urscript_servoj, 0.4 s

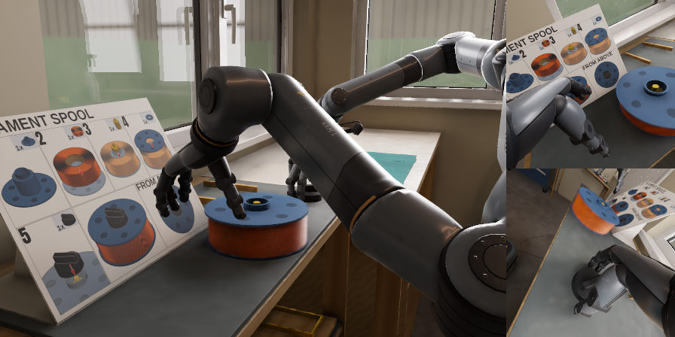R joints 69 86 -83 112 120 -40 -46, 527 -238 28, 0 0 -100, 34 94 0, 78, tips 17 -1 124, 28 94 125, 6 94 125, -13 40 66. L joints 16 55 -6 122 62 -76 34, 556 241 132, -5 -30 -95, -99 17 0, 96, tips 17 13 122, 29 -106 123, 6 -107 125, -18 -107 121. Torso joints 573. Camera 212 872 361, 38 -90 -23, -92 -39 -1
servoj([1.2121, 1.4950, -1.4447, 1.9464, 2.0873, -0.7058, -0.8060]) # right
rq_move(49) # right
set_thumb([0.017, -0.001, 0.124]) # right
set_index([0.028, 0.094, 0.125]) # right
set_middle([0.006, 0.094, 0.125]) # right
set_ring([-0.013, 0.040, 0.066]) # right
servoj([0.2827, 0.9628, -0.0988, 2.1355, 1.0898, -1.3305, 0.5895]) # left
rq_move(0) # left
set_thumb([0.017, 0.013, 0.122]) # left
set_index([0.029, -0.106, 0.123]) # left
set_middle([0.006, -0.107, 0.125]) # left
set_ring([-0.018, -0.107, 0.121]) # left
set_torso([0.573])

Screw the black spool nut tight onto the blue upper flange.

rq_move(84) # right
set_thumb([0.017, 0.006, 0.124]) # right
set_index([0.028, 0.087, 0.125]) # right
set_middle([0.006, 0.085, 0.125]) # right
set_thumb([0.017, 0.012, 0.122]) # left
set_middle([0.006, -0.106, 0.124]) # left
set_ring([-0.018, -0.106, 0.121]) # left
